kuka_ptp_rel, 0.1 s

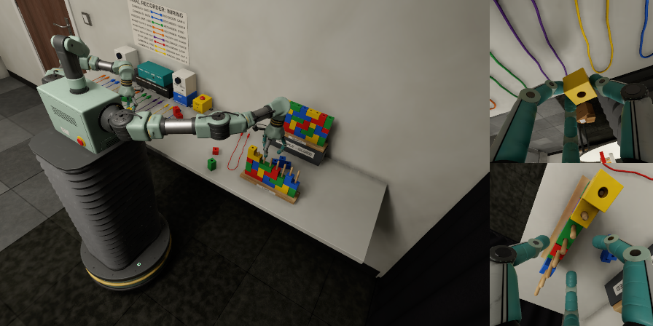R joints 104 63 -99 38 -134 124 111, 452 -678 221, -6 0 -100, 100 1 -6, 67, tips 0 -42 147, 36 21 147, -36 21 146. L joints 81 52 -90 114 -120 109 -52, 389 244 90, -23 -5 -97, 19 -98 0, 29, tips 0 36 147, 13 -9 148, -13 -9 148. Torso joints 410. Base. Camera -499 -1025 1069, 65 32 -69, 52 -85 10

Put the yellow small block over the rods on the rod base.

R: PTP_REL {A1 -0.05, A2 -0.04, A3 0.01, A4 -0.17, A5 0.04, A6 -0.04, A7 -0.10}
R: GRIP(67.7)
L: PTP_REL {A1 0.01, A2 -0.04, A3 0.00, A4 0.02, A5 -0.01, A6 0.02, A7 0.05}
L: GRIP(13.9)
SET_base({forward 0.0, left -0.9, turn_left -0.03})
